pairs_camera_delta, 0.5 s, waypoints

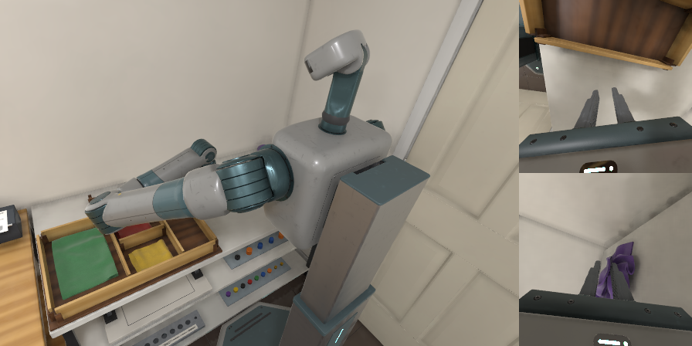R 152 -139 1670, 0 -26 96, 14 96 26, 25. L -187 102 1160, 2 68 73, -83 -40 39, 30. Base. Camera 855, 12 -82 -56

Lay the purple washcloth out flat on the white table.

R: position x=+1 y=-5 z=+6 rotation rx=-0.1 ry=+0.0 rz=+0.0 grip=-3 | L: position x=+0 y=+0 z=+0 rotation rx=-0.1 ry=+0.0 rz=-0.1
